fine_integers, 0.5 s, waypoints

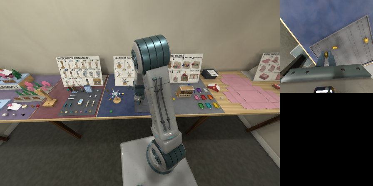R 456 42 64, 1 0 -100, 83 -56 1, 12. Base. Camera 0 134 712, 65 -14 -75, -21 -98 0
45648,4217,6419,27667,14780,165,1158,0,0,0

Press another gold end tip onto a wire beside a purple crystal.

53589,21676,13728,25684,18060,56,848,5,1,2
